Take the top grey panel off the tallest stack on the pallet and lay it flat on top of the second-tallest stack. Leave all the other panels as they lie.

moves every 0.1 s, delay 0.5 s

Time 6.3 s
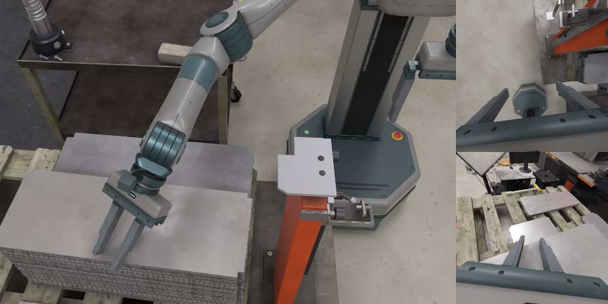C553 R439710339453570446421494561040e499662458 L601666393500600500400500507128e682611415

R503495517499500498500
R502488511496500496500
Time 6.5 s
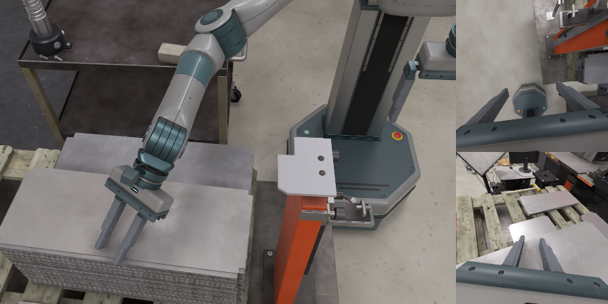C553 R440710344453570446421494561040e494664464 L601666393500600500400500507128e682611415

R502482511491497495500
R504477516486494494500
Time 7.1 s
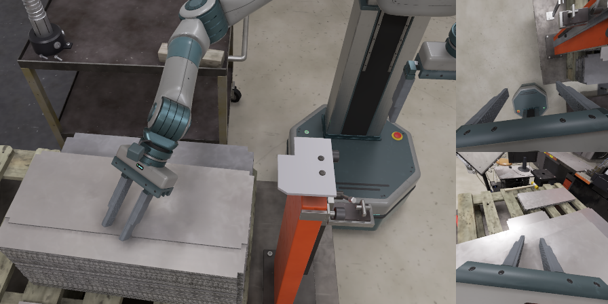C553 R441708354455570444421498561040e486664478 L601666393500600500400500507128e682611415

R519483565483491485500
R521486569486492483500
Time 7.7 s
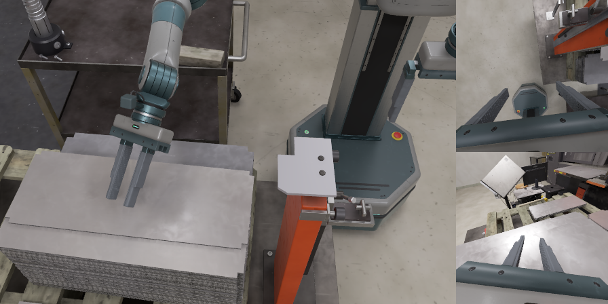C553 R445699371473555421416526547040e473653513 L601666393500600500400500507128e683611415

R513515541493504477500e502491522
R510517532492506478500e501501515 L501499501
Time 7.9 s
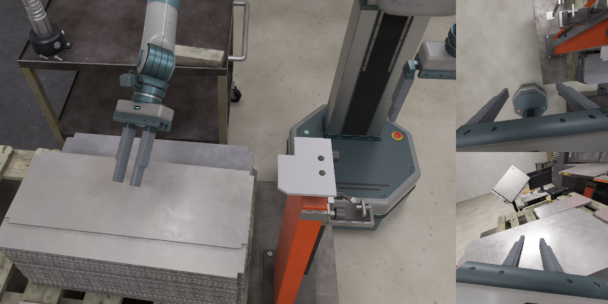C553 R448697382481550416417537541040e471641524 L601666393500600500400500507128e683611415

R508518523490508478500
R505519516489509478500
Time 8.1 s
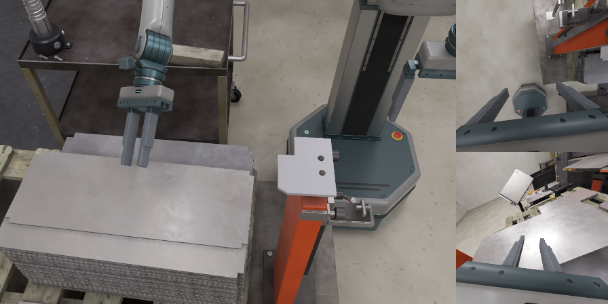C553 R450697390487549414420546538040e471635528 L601666393500600500400500507128e683611415

R502517509488509479500
R500515504487509480500
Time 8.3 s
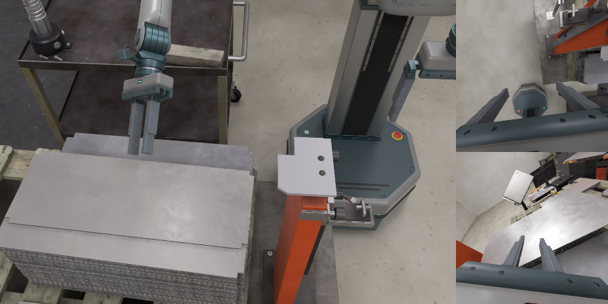C553 R451699398492547412427557537040e472629533 L601666393500600500400500507128e683611415

R499512501486509480500
R497509499485510481500 L501499501
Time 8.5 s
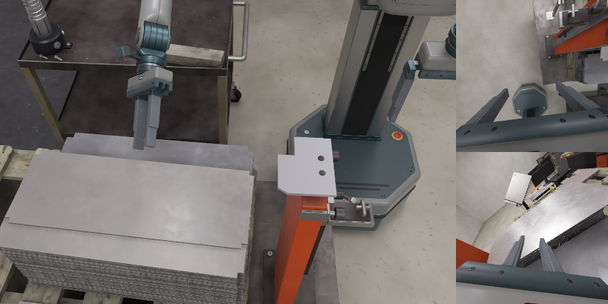C553 R453702405496543410438569536040e472629537 L601666393500600500400500507128e682611415

R497506498485510483500
R497505497486509485500
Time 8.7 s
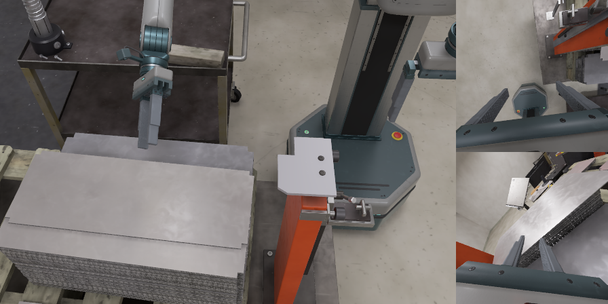C553 R454705407496538407449579534040e472630537 L601666393500600500400500507128e683611415

R498503498490507489500
R499500499494504494500
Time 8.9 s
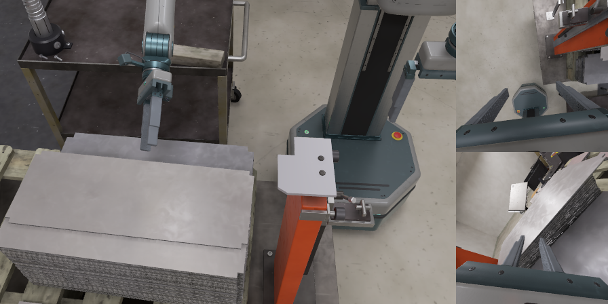C553 R454708408495531405460586531040e471633535 L601666393500600500400500507128e683611415

R500499500
hold
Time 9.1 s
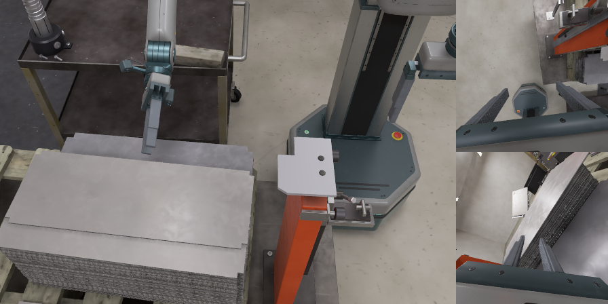C553 R453710407493524403471592525040e471636533 L601666393500600500400500507128e683611415

hold
hold
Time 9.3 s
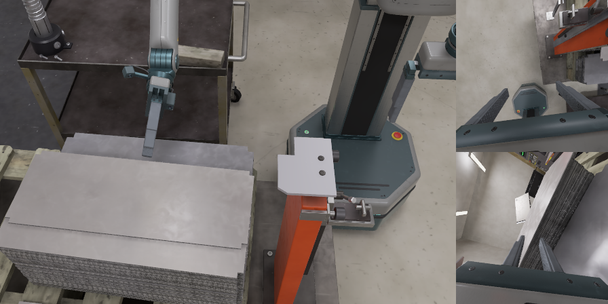C553 R452711407490517402480596519040e471638531 L601666393500600500400500507128e683611415

hold
hold
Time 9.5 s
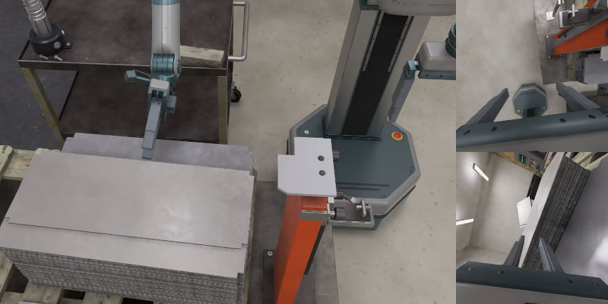C553 R452711406489515402484597517040e471639531 L601666393500600500400500507128e683611415

R501499500
hold
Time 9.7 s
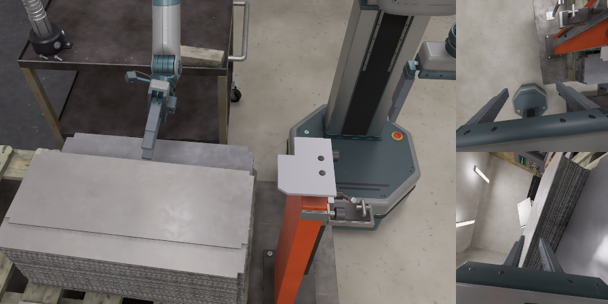C553 R452711406488514402484597516040e471639530 L601666393500600500400500507128e683611415

hold
R501498500
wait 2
R501498499499500499500
R500499491495500496500
R498499481491501491492
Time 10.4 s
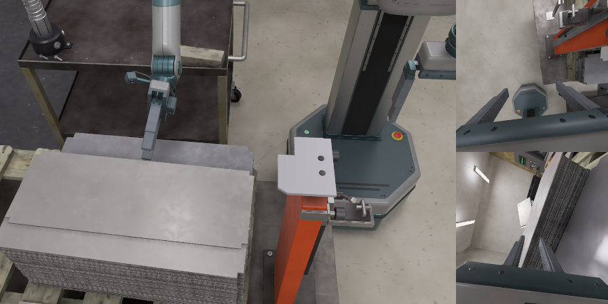C553 R452711406488514402484597516040e471640530 L601666393500600500400500507128e683611415

R497500471488501488500
R498499465487502487491
R498498466490501491500
R498497470494501495496
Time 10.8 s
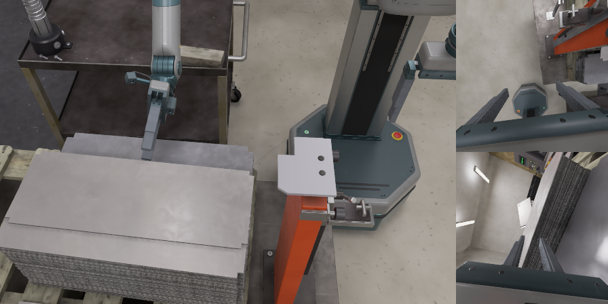C553 R452711406488514402485598516040e471640530 L601666393500600500400500507128e683611415

R498496479
R499497487
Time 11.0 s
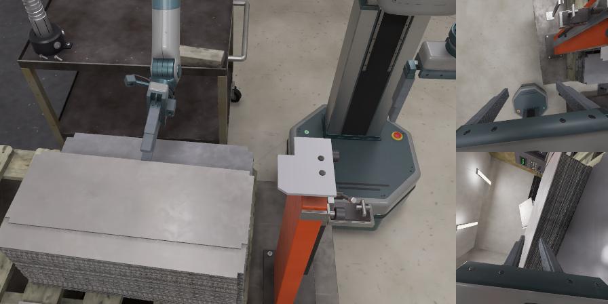C553 R451711402489509401490599510032e471645526 L601666393500600500400500507128e683611415

hold
hold
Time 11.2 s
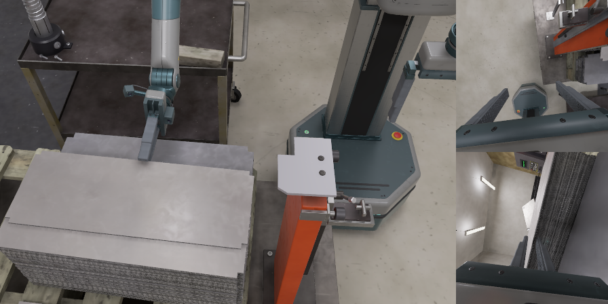C553 R451712396488503401497600503022e472650521 L601666393500600500400500507128e683611415

hold
R501499501500500500482
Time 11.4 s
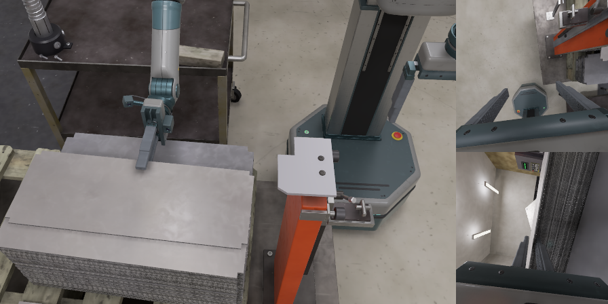C553 R450711391488500401500600500018e472653518 L601666393500600500400500507128e683611415

hold
hold
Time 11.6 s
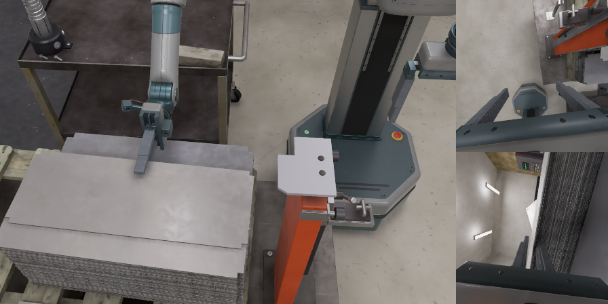C553 R450711389488500401500600500018e472653517 L601666393500600500400500507128e683611415

hold
hold
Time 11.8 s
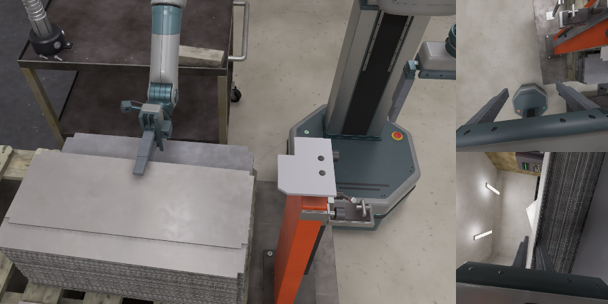C553 R449711389488500401500600500018e472653517 L601666393500600500400500507128e683611415

R501494501
R501493502
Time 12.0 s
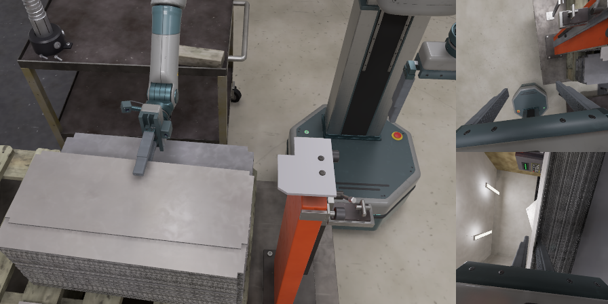C553 R449712389488500401500600500003e472654517 L601666393500600500400500507128e683611415

R501488503
R501483504
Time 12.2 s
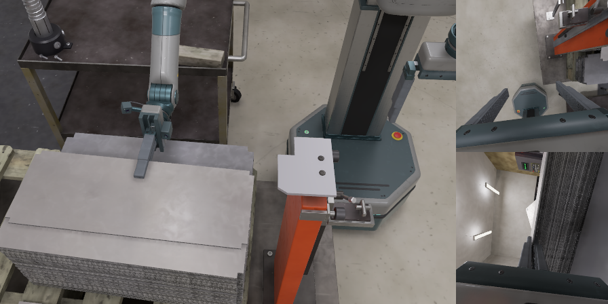C553 R449712389488500401500600500004e472654517 L601666393500600500400500507128e683611415

R501479507
R502476509
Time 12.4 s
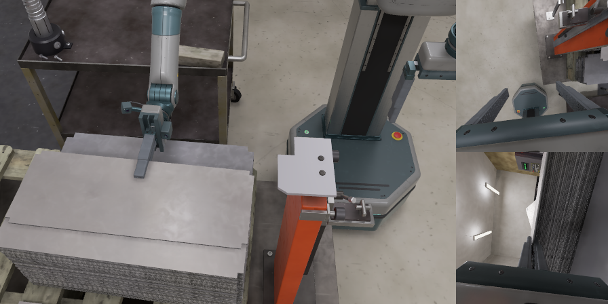C553 R449712389488500401500600500004e472653517 L601666393500600500400500507128e683611415

R502481508
R502485505
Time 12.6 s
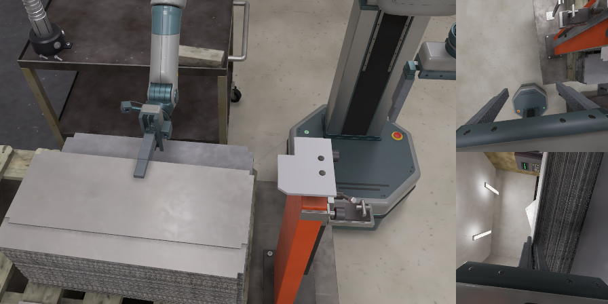C553 R449712389488501401500600501004e472653518 L601666393500600500400500507128e683611415

hold
R501493501496500501500
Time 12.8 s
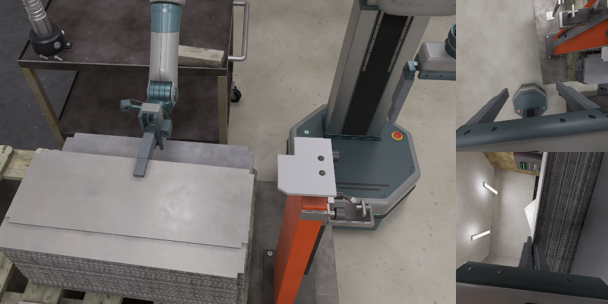C553 R449710390488503401500600503004e472650520 L600666393500600500400500507128e683611415

hold
R502495501495500501500
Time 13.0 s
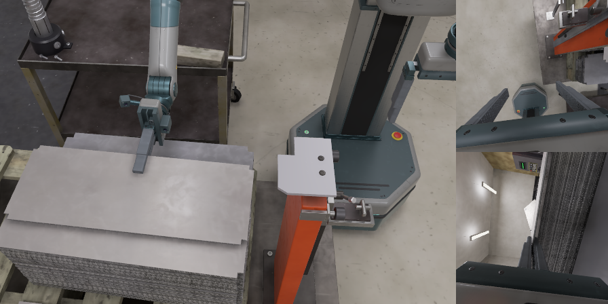C553 R449708391488503401501600503004e472649521 L600666393500600500400500507128e683610415

hold
hold
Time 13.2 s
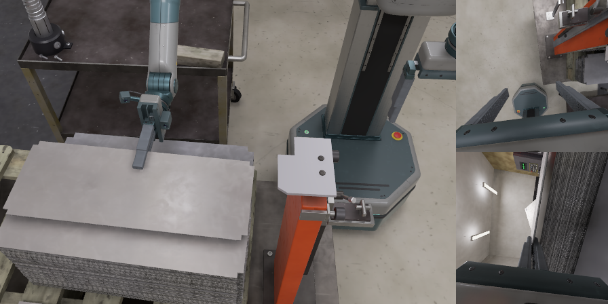C553 R449706392488503401500600503004e471648522 L601666393500600500400500507128e683610415

R501494501496501500500
hold
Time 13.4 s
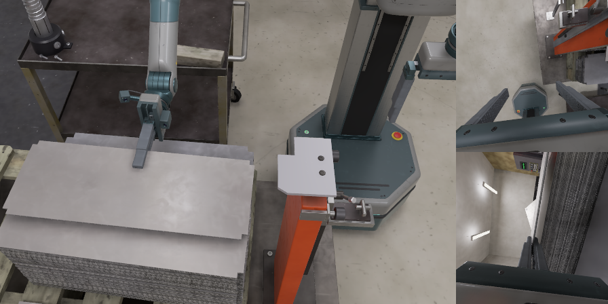C553 R449706392488502401500600502004e471648522 L601666393500600500400500507128e683611415

hold
hold
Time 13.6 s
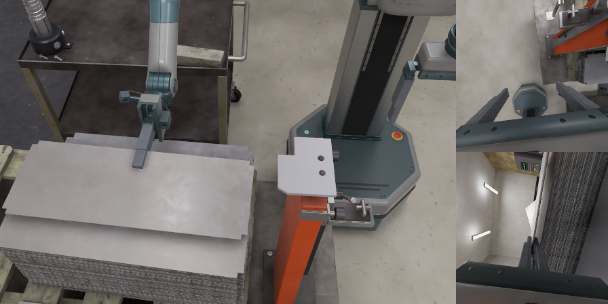C553 R449706392488502401500600502004e471648522 L601666393500600500400500507128e683611415

R503494511
R503494522
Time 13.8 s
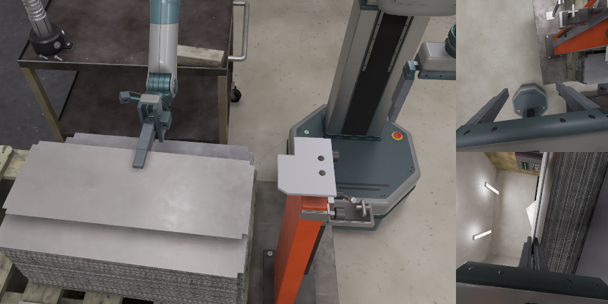C553 R449706391488501401500600501004e471648522 L601666393500600500400500507128e683611415

R504494538497499501500
R504494549
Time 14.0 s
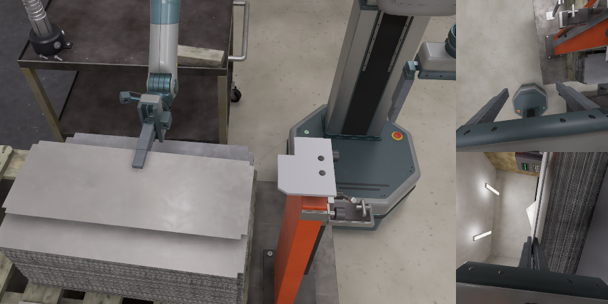C553 R449706391487501401500600501004e471648522 L601666393500600500400500507128e683611415

R505495559
R507497566497499501500
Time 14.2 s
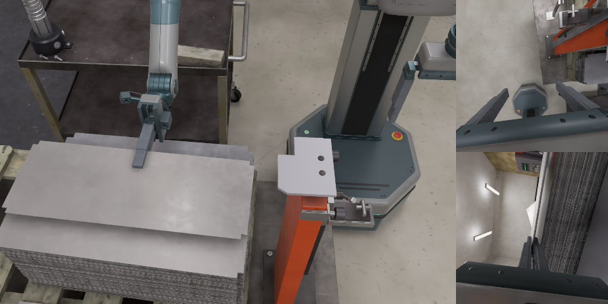C553 R449706392488501401501600501004e471648522 L601666393500600500400500507128e683611415

R508502570
R508507571
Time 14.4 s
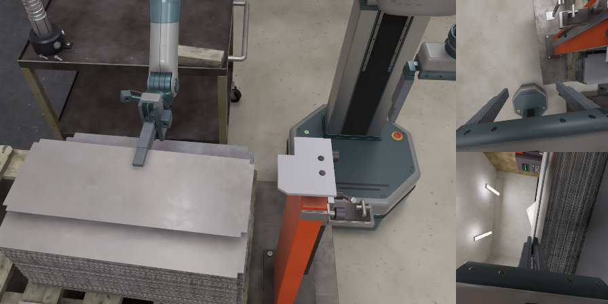C553 R450706395487501401501600500004e471646525 L600666393500600500400500507128e683611415

R507517568497499501500
R507527562
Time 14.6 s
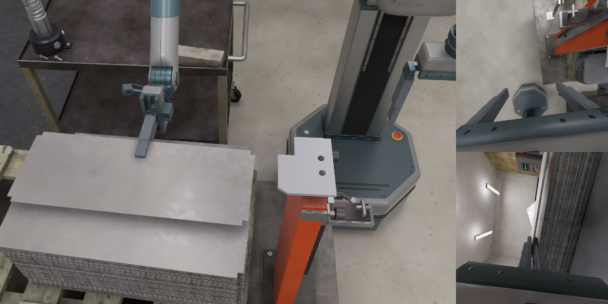C553 R450705403488500401500600500004e471641529 L601666393500600500400500507128e683611415

R506541551
R505551539
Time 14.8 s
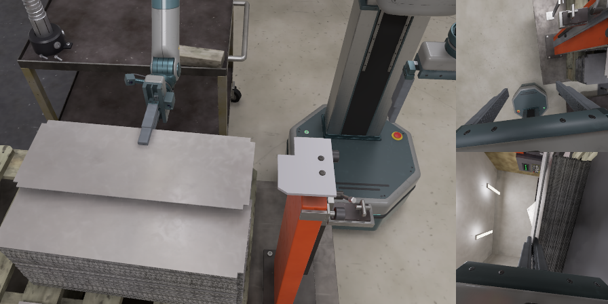C553 R451706414489500401500600500004e471637533 L601666393500600500400500507128e683611415

R504555526
R503552515
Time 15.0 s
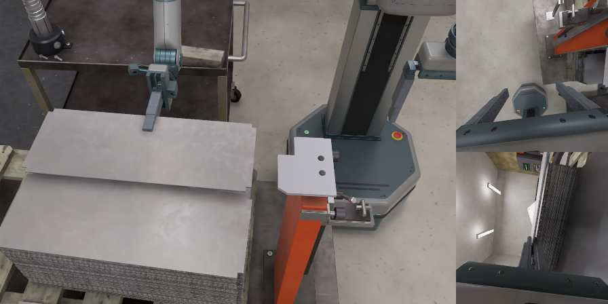C553 R452707422489500401500600500004e471635534 L601666393500600500400500507128e683611415

R502544508498500500500
R502535504
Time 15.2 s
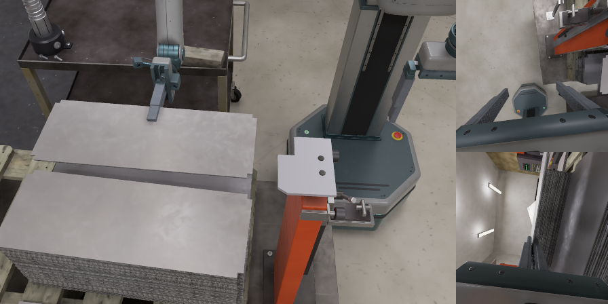C553 R453711433490499401500600499004e471634535 L601666393500600500400500507128e683611415

R502523502
R502512501
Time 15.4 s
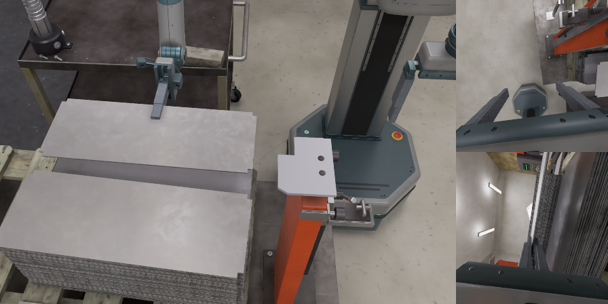C553 R454722441490499400500600499004e471643531 L601666393500600500400500507128e683611415

R501504500
hold
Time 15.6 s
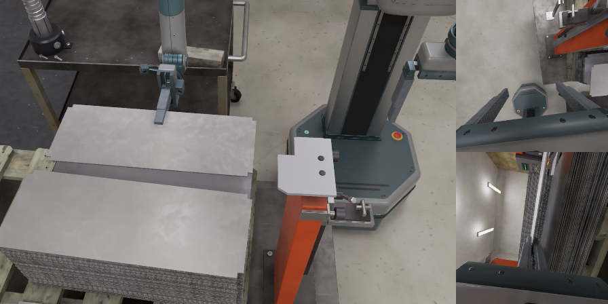C553 R454731443490499400500600499004e472650529 L600666393500600500400500507128e683611415

hold
hold
